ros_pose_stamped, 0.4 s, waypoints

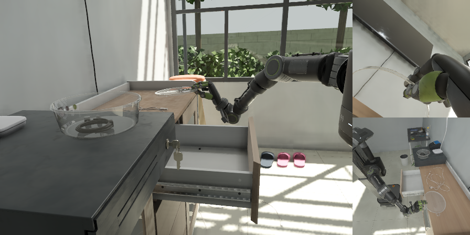R 564 -456 192, 99 9 9, -9 -1 100, 0, tips 15 44 113, 24 58 112, 7 56 115, -12 47 55, -25 45 51. Camera 377 673 409, 23 -93 -29, -97 -22 -4
pose: {position: {x: 0.5636, y: -0.4560, z: 0.1923}, orientation: {x: 0.456, y: 0.498, z: 0.544, w: 0.498}}
gripper: {position: 0.0000}
thumb: {thumb_x: 0.0152, thumb_y: 0.0438, thumb_z: 0.1127}
index: {index_x: 0.0239, index_y: 0.0582, index_z: 0.1117}
middle: {middle_x: 0.0067, middle_y: 0.0563, middle_z: 0.1149}
ring: {ring_x: -0.0118, ring_y: 0.0470, ring_z: 0.0553}
little: {little_x: -0.0254, little_y: 0.0448, little_z: 0.0511}

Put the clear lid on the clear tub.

pose: {position: {x: 0.5638, y: -0.4563, z: 0.2850}, orientation: {x: 0.455, y: 0.498, z: 0.544, w: 0.498}}
thumb: {thumb_x: 0.0222, thumb_y: 0.0759, thumb_z: 0.0955}
index: {index_x: 0.0235, index_y: 0.0475, index_z: 0.1081}
middle: {middle_x: 0.0041, middle_y: 0.0358, middle_z: 0.1027}
ring: {ring_x: -0.0118, ring_y: 0.0470, ring_z: 0.0551}
little: {little_x: -0.0250, little_y: 0.0443, little_z: 0.0516}
